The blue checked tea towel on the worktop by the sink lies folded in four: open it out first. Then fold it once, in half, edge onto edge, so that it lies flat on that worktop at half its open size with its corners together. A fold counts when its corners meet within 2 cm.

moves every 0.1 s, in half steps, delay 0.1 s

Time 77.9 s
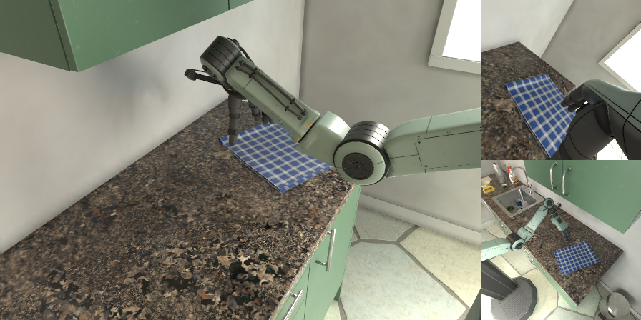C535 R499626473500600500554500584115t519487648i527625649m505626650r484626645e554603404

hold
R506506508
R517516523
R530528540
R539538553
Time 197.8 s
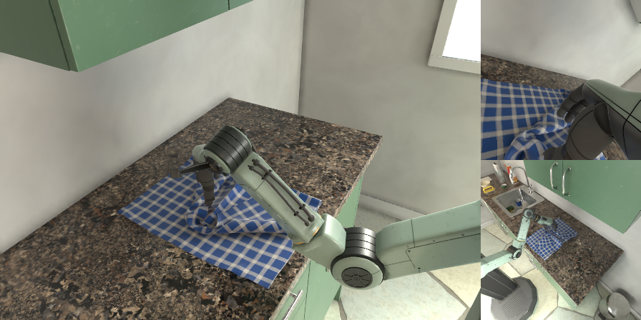C535 R473647438492599514474485595060t519517649i527595650m505595650r484596645e552651383

R512498551494468495500
R515498551496468495500
R515502551496468495500
R513504552498466497500
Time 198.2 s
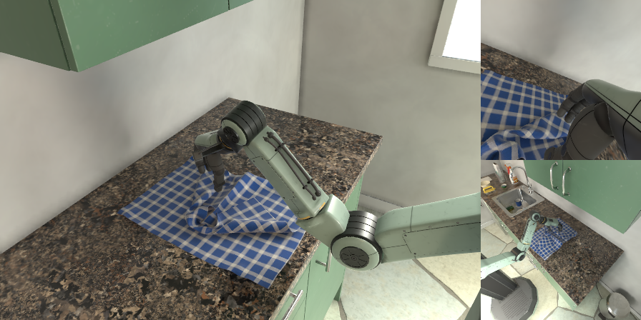C535 R476646449495600507451491587060t519517649i527595650m505595650r484596645e555650394

R513504552496466498500
R513504552496468498500
R513504552498468497500
R512504551498468497500
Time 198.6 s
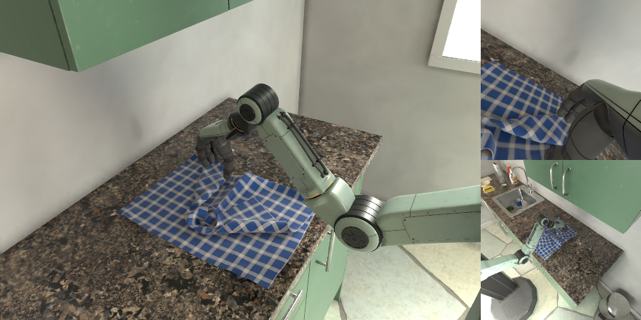C535 R478647460496600504430495571060t519517649i527595650m505595650r484596645e560648405

R510504545497472500500
R510502537497478500500
R507502527499484498500
R505502516500488500500
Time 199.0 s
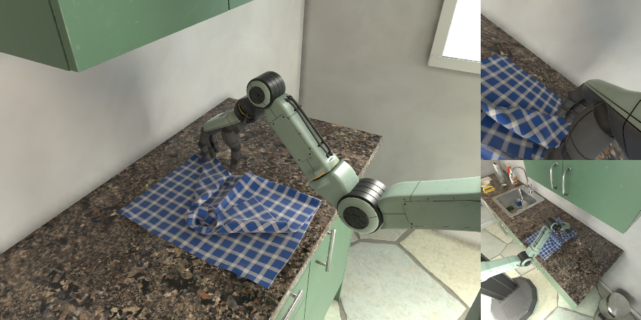C535 R481648470498600501416498554060t519517649i527595650m505595650r484596645e563643414

R503500508
hold
hold
hold
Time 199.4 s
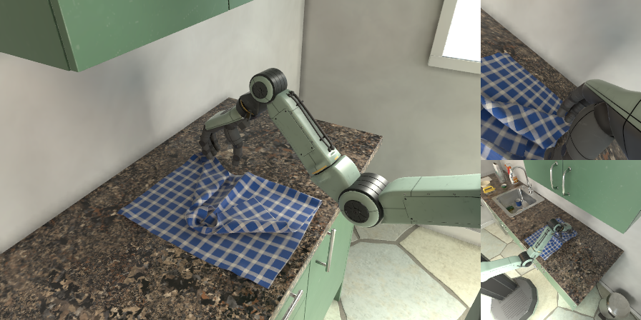C535 R482648473498600501413498550060t519517649i527595650m505595650r484596645e564642416

R498510494500498500500t500505500i500497500m500497500r500497500
R498522487t500507500i500495500m500495500r500495500
R499534481501496502500
R499544478502494503500t500504500i500496500m500495500r500495500
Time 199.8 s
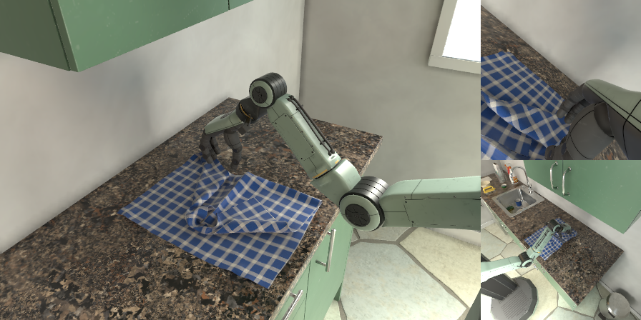C535 R481651471498600501413497549052t519521649i527592650m505592650r484592645e565644415

R501544484i500499500m500499500
R500538493t501509499i500495500m500498500
R499526498t500501500i500498500
R500518500t500505499i500498500m500498500r500497500
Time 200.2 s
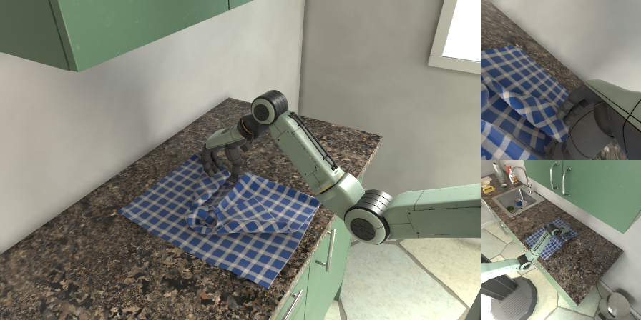C535 R481660468497600502412496547042t520527649i527588650m505589650r484589645e567651412

R498510501499500498500t501511498i500494499m500495499r500494500
R497504502498500497500t500502500i500498500m500498500r500498500
R495500504i500497501m500496501r500497500
R495500504t500501500i500499500m500499500r500497500
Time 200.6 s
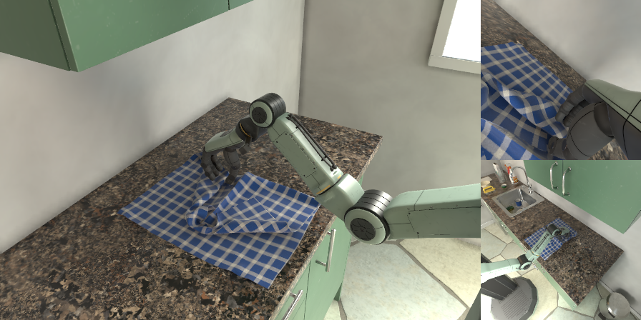C535 R480662468498600501412498547033t520533648i527584649m505585649r484585645e567651411

R494498502t501516496i500491498m500495498r500496500
R494498502t503529491i499484496m500492497r500496500
R495500504t503528491i499485496m500492498
R495500504499500498500i500489497m500493499r500497500
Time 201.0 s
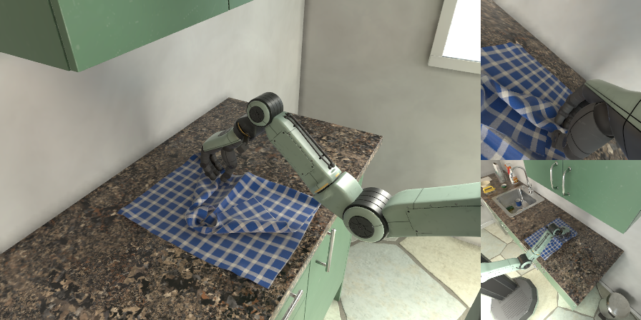C535 R479662469498600501412498547005t521551643i527572647m505579648r484580645e567650412

R497500502498500497500t501511496i500492498m500494499r500496500
R496500501t501511496i500490497m500495499r500495500
R494500502t501512495i500489497m500495499r500495500
R494500502t501513495i500487496m500495499r500496500
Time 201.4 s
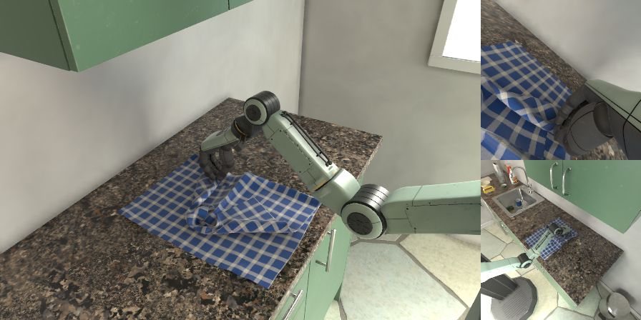C535 R478663469500600500412500547000t522555643i527572648m505573647r484576645e566648413

R495500504m500494499r500497500
R495498504t501514494i499486496r500498500
R495500504i499485495m500493498r500498500
R494500502t501515493r500498500
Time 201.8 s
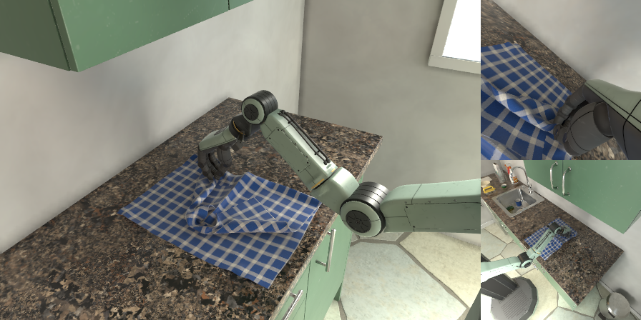C535 R477662470500600500412500547000t522555643i527572649m505572648r484572645e565647413

Rt501516493i499484495r500498500
Rm501494498
Rr500499500
R500498500t501518493i500483494m501493498r500498500
R496484501501498502500t501518492
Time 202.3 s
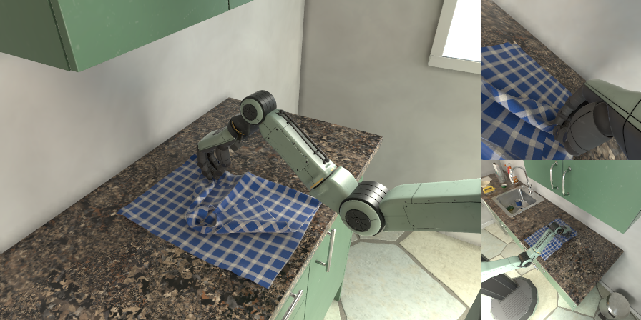C535 R476662470500600500412500547000t522555644i527572649m505571649r484570645e564646413

R489468498504494505500m500492497
R471456494504490505500t501518491i499481493r500499500
R452454493502490506500
R439464490501490504500r500499500
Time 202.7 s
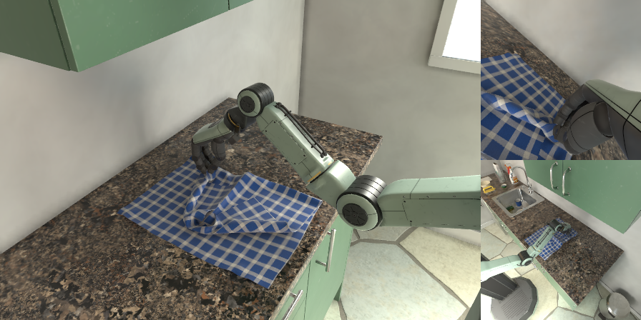C535 R471655470497600502409496542000t522555644i527573650m505571649r484568645e562642414

R431482491501488504500
R429500490502488506500
R434516491502490506500t502519491
R450528492502490506500
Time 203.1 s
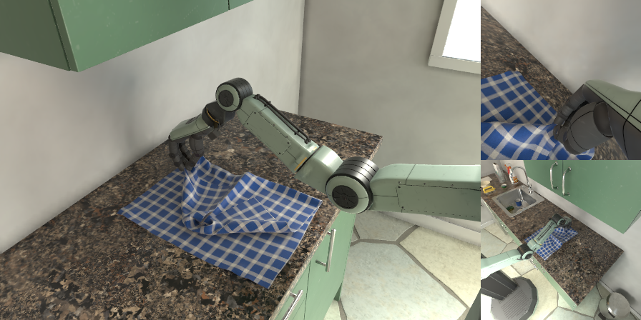C535 R456653468494600502406493534000t522555644i526573650m505571649r484567645e555630415

R466534495502492506500
R482534499504494505500m501492497
R490524500502496503500
R496514498
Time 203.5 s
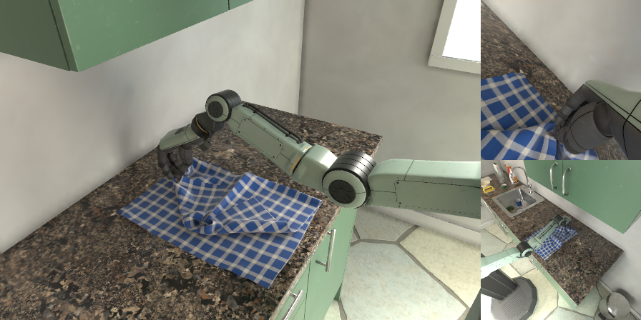C535 R449659467491600503405490528000t522555644i526573650m505571649r484567645e553626414

hold
hold
Rm500492496
hold
R501504502t500511495i500485495m500494497r500501500
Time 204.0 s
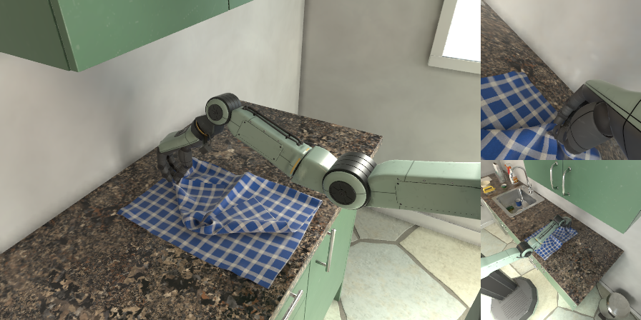C535 R449660467490599503405490528000t522555644i526573650m505570649r484567645e553626414

R500506500500498500500t499496501i501493498m500499499r500504500
R502504499t498483504i501502500m500505501r500509500
Ri501500500m500502500r500505500
R500498500t498483503i500506501m500506501r500506500
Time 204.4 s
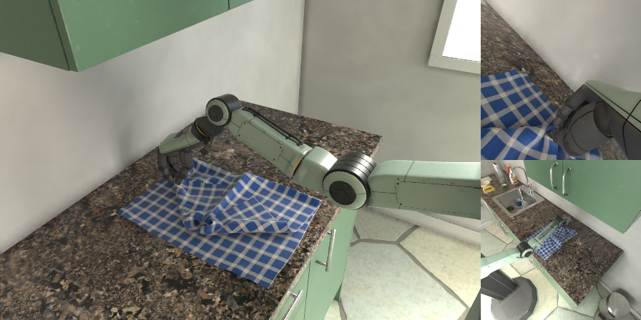C535 R449661467490599503404490527007t520546647i527571649m505572649r484573645e553627414

R500490500t499495501i500502500m500501500r500501500
R500474500500498500500t500495500i500505500m500504500r500504500
R503458500500494500500t500499500i500502500m500501500r500502500
R516446498500488500500t500496500i500505500m500505500r500505500
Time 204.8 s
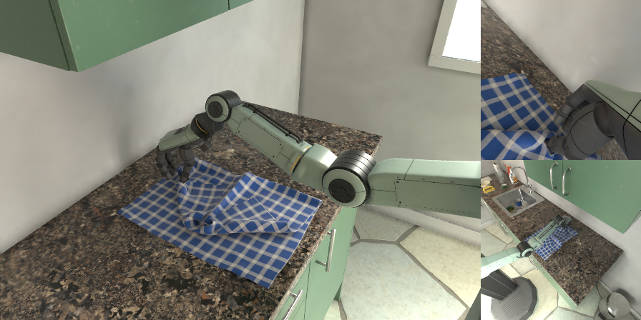C535 R449657467490599503404490526022t519536648i527576650m505576650r484577645e553625414

R529444496499480498500t500494500i500506500m500507500r500507500
R539464496499472496500t500491500i500509500m500510500r500510500
R542482497499468496500t500489500i500511500m500511500r500511500
R545494494498464494500t500488500i500511500m500511500r500511500
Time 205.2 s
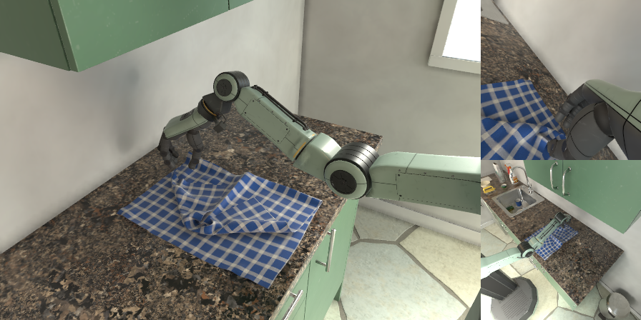C535 R455648466491600502401491509037t519528648i528584650m505585650r484586645e554623418

R550500493498464494500t500490500i500510500m500509500r500509500
R550502493498464494500m500506500
R550506493500464493500
R551510492498464494500
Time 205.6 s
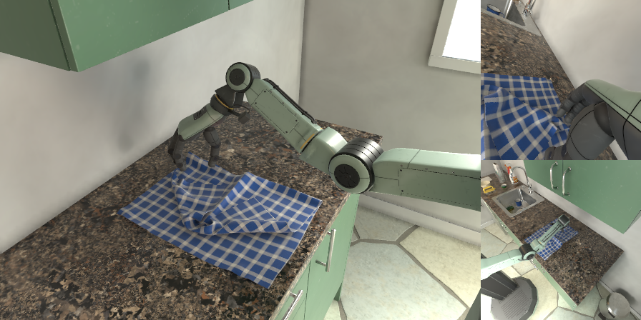C535 R466648465495600500402495482059t519517648i528595650m505595650r484596645e558623422

R551518492499466496500
R545520494500470497500
R535518494499474498500
R524512495498482497500
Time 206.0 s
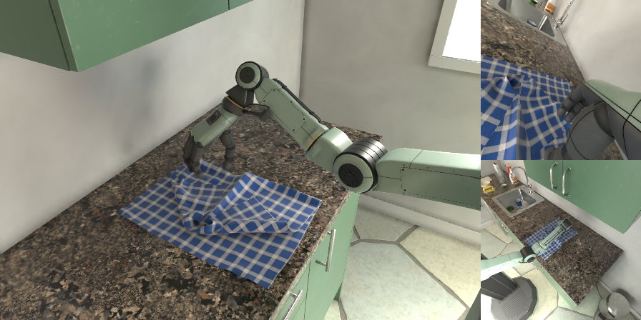C535 R476651463497600500409497459060t519517648i528596650m505596650r484596645e561625425

R515510497498488497500
R509504499
R504502499500498500500
hold
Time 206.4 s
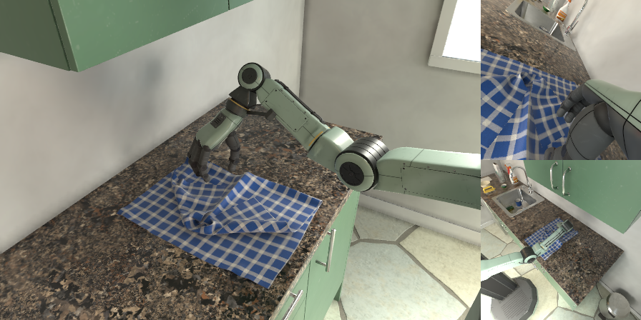C535 R479653463498600499412498452060t519517648i528596650m505596650r484596645e562625426

hold
R499504498500494500500t500501500i500498500m500498500r500499500
R500512497500486500500
R501520494498480501500m500499500
